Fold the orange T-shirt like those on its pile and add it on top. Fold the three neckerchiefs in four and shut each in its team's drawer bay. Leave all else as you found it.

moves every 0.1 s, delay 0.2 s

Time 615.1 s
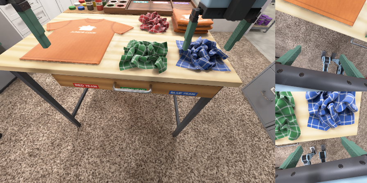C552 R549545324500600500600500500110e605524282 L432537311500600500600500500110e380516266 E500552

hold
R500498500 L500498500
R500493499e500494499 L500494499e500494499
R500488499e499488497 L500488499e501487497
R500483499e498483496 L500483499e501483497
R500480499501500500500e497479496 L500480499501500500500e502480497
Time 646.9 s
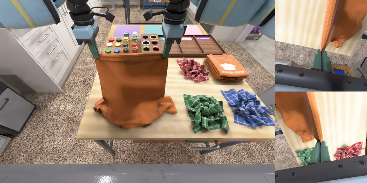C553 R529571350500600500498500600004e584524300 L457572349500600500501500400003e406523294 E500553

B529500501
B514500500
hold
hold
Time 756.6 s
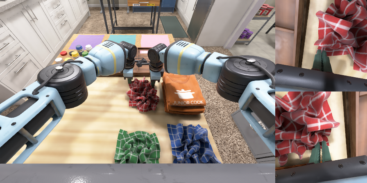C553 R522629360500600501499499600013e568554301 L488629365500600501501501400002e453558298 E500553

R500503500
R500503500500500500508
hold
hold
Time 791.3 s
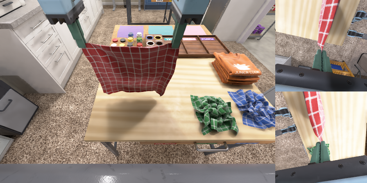C553 R529549327500600501499499600002e595509288 L457549327500600501501501400002e396511282 E500553

R501499463 L499500463
R500499466 L500500464e487496487
R500499467e508494492 L500500464e488494487
R500501467e508493492 L499501465
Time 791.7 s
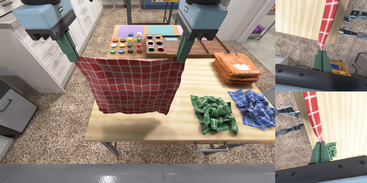C553 R530549310500600500499500600002e601508285 L457549310500600500501500400002e389510276 E500553

R500502465e508494492 L500501467
R501505465e508497493 L500504467
R500504467e506496494 L501504467
R501504469e505496494 L500505468
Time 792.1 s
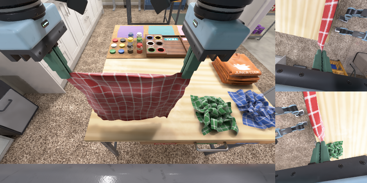C553 R530550295500600500499500600002e605506281 L457550295500600500501500400002e385509272 E500553

R501506471 L499505471
R500506475 L499505475
R499505478 L500505478
R499506482 L500506482
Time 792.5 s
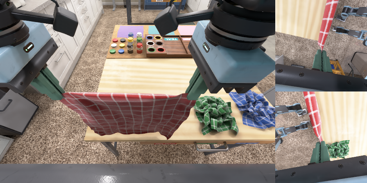C553 R530552283500600500499500600002e607504279 L457553282500600500501500400002e382509269 E500553

R499507486 L499506486
R499509490 L499508490
R499511494 L500511493
R500513496 L501514495
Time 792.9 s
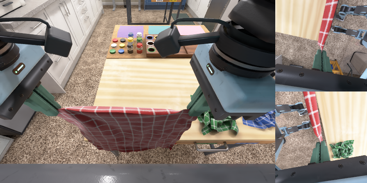C553 R530555277500600500499500600002e607504279 L457555276500600500501500400002e381509268 E500553

R500516497e499503502 L501517497
R500518497 L501518498
R500518498 L500518498e500505502
R501516498 L500517499e500504501
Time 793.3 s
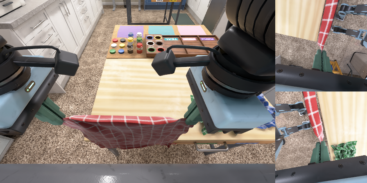C553 R530562275500600500499500600002e607506280 L457563274500600500501500400002e380512269 E500553

R500512499 L501513499
R500509501 L501509500
R500506504 L500505503
R500504509 L499503508
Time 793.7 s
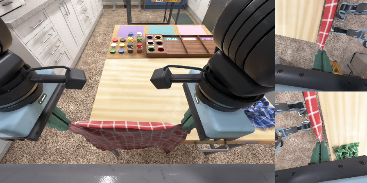C553 R530568274500600500499500600002e607509282 L457568274500600500501500400002e380513270 E500553

R500502515 L499502513
R500502519 L499502517
R499502522e499502502 L501502521
R499501525 L501502524
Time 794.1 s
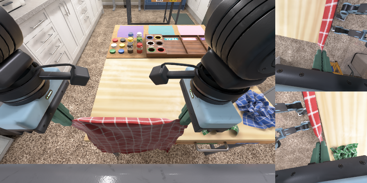C553 R530569280500600500499500600002e607511283 L457569279500600499501499400002e380515270 E500553

R500502526 L500502525
R500503526 L499502525
R500501525 L499502526
R499502525 L500503527
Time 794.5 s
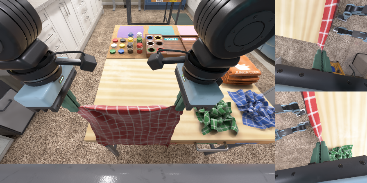C553 R529570290500600499499501600002e607513284 L457571288500600499501499400002e381517273 E500553

R498505526 L500505527e505502506
R498508528 L500509528e506502506
R499510529e493506506 L500511528
R500513530e493506506 L500512529
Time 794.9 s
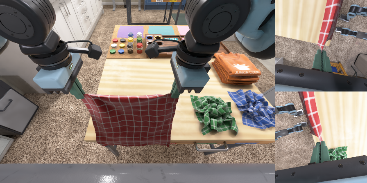C553 R529572301500600499499501600002e605516286 L457572300500600499501499400002e383519275 E500553

R500514531501500500500 L500513531
R501516529 L500515530
R501514528 L501515529
R501513527 L500515528
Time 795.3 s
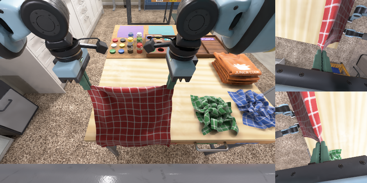C553 R529578314500600499499501600002e602519289 L456578313500600499501499400002e387522279 E500553

R500512525 L499514526
R499513524 L498513525
R499513524e489505506 L498514524
R500514525 L499515525e510506508
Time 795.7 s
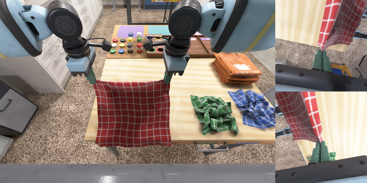C553 R529584327500600500499500600002e597525293 L456585326500600499501499400002e392527284 E500553

R499514526 L499515525e511504508
R499516525 L499513524
R500518524 L499515521
R500515524 L501513521
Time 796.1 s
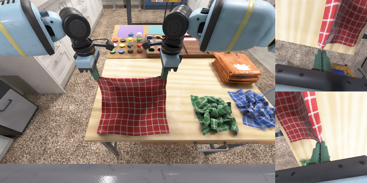C553 R528591338500600499499501600002e592528296 L455592337500600499501499400002e397530288 E500553

R500516522 L502514522
R500512516 L502511518
R500505508 L501505508
L500501501
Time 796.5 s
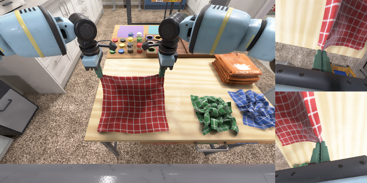C553 R528597347500600500499500600002e587533298 L456597346500600499501499400002e402534291 E500553

R500500499
hold
hold
R501502492503500500500 L501502492503500500500
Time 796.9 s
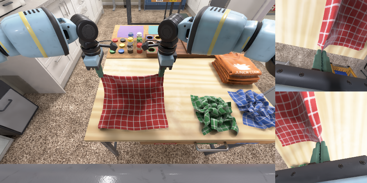C553 R528597348500600500499500600002e586533298 L456597347500600500501500400002e402534292 E500553

R502503483505500500500 L502504484506500500500
R502505479506500500500 L502505480506500500500
R501507480506500500500 L502506479505500500500e486497492
R501508480506500500500e514496494 L501508479506499500500e485497491
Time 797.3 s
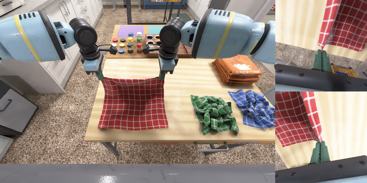C553 R529598343500600505499495600002e590533297 L456599342500600506501506400002e399534290 E500553

R501507480506500500500 L501507479506500500500e486498491
R501507478507499500500 L501507478506500500500
R502509477507500500500 L502509476507500500500
R503511476507500500500 L502510475508500500500
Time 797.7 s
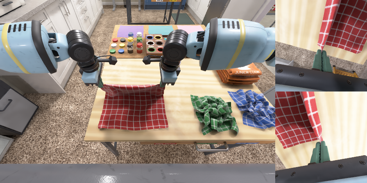C553 R529602335500599515499485599002e597532294 L457602333500599515501515401002e393534286 E500553

R503511476508500500500 L500510476508500500500
R503512476508500500500 L500512476508500500500
R503512477507500500500 L500513475508500500500
R502513479507500500500 L501513477507500500500
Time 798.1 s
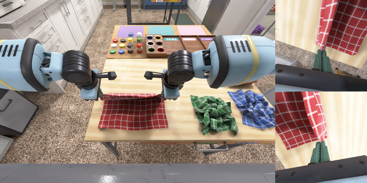C553 R531607324500596527499473596002e602532292 L457607322500596526501526404002e388535283 E500553

R501513481508500500500 L502513480507500500500e500507500
R500513483507500500500e500507501 L502513483507500500500
R501513485506500500500 L501512484506500500500
R500512487506500500500 L500514486506500500500
